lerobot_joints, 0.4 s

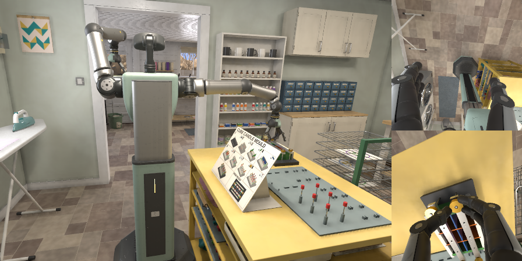R joints 65 103 -98 42 -71 26 139, 75 -864 948, -2 -1 -100, -28 -96 1, 17, tips 0 -18 144, 23 11 144, 0 16 146, -23 79 145. L joints 159 15 -144 84 -83 66 -142, 507 225 1360, 0 0 -100, 0 -100 0, 126, tips 0 76 145, 23 -74 147, 0 -74 147, -23 -74 147. Torso joints 786. Base. Camera -1354 72 1432, 94 -24 -26, -24 -97 3
{"right_j1.pos": 65.1, "right_j2.pos": 103.4, "right_j3.pos": -98.2, "right_j4.pos": 42.1, "right_j5.pos": -71.4, "right_j6.pos": 26.4, "right_j7.pos": 138.8, "right_grip.pos": 13, "right_thumb_x.pos": 0.0, "right_thumb_y.pos": -18.3, "right_thumb_z.pos": 144.5, "right_index_x.pos": 23.0, "right_index_y.pos": 10.6, "right_index_z.pos": 144.2, "right_middle_x.pos": 0.0, "right_middle_y.pos": 16.3, "right_middle_z.pos": 146.1, "right_ring_x.pos": -23.0, "right_ring_y.pos": 79.1, "right_ring_z.pos": 144.8, "left_j1.pos": 159.3, "left_j2.pos": 15.4, "left_j3.pos": -144.3, "left_j4.pos": 83.8, "left_j5.pos": -83.3, "left_j6.pos": 65.7, "left_j7.pos": -141.8, "left_grip.pos": 100, "left_thumb_x.pos": 0.0, "left_thumb_y.pos": 75.7, "left_thumb_z.pos": 144.9, "left_index_x.pos": 23.0, "left_index_y.pos": -74.1, "left_index_z.pos": 146.5, "left_middle_x.pos": 0.0, "left_middle_y.pos": -74.1, "left_middle_z.pos": 146.5, "left_ring_x.pos": -23.0, "left_ring_y.pos": -74.1, "left_ring_z.pos": 146.5, "t1.pos": 785.6, "forward.pos": 0.0, "left.pos": 0.0, "turn_left.pos": 0.0}

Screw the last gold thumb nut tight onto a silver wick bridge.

{"right_j1.pos": 62.7, "right_j2.pos": 103.6, "right_j3.pos": -97.7, "right_j4.pos": 42.6, "right_j5.pos": -69.8, "right_j6.pos": 28.1, "right_j7.pos": 131.2, "right_grip.pos": 15, "right_thumb_x.pos": 0.0, "right_thumb_y.pos": -19.3, "right_thumb_z.pos": 144.5, "right_index_x.pos": 23.0, "right_index_y.pos": 11.6, "right_index_z.pos": 144.3, "right_middle_x.pos": 0.0, "right_middle_y.pos": 17.3, "right_middle_z.pos": 146.1, "right_ring_x.pos": -23.0, "right_ring_y.pos": 78.8, "right_ring_z.pos": 145.0, "left_j1.pos": 159.3, "left_j2.pos": 15.4, "left_j3.pos": -144.3, "left_j4.pos": 83.9, "left_j5.pos": -83.3, "left_j6.pos": 65.7, "left_j7.pos": -141.8, "left_grip.pos": 100, "left_thumb_x.pos": 0.0, "left_thumb_y.pos": 75.7, "left_thumb_z.pos": 144.9, "left_index_x.pos": 23.0, "left_index_y.pos": -74.1, "left_index_z.pos": 146.5, "left_middle_x.pos": 0.0, "left_middle_y.pos": -74.1, "left_middle_z.pos": 146.5, "left_ring_x.pos": -23.0, "left_ring_y.pos": -74.1, "left_ring_z.pos": 146.5, "t1.pos": 785.6, "forward.pos": 0.1, "left.pos": -0.1, "turn_left.pos": 0.0}
